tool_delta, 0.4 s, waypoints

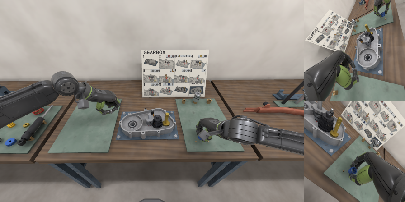R 231 500 298, 0 100 0, -15 0 99, 18, tips 15 30 124, 24 63 126, 6 63 125, -10 43 56, -22 42 51. L -185 421 374, 0 100 0, -80 0 -60, 0, tips 18 -34 106, 19 -55 108, 6 -44 68, -10 -41 61, -21 -41 55. Base. Head 0 43. Camera 540, 0 68 73, 100 0 0

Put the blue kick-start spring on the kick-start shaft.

R500500500500500500485t501509498i499496498m500496498r500500500l501499500 L538476501501499445499t500496499i501502499m500500499r500500499l500500500 B500500500 E501500
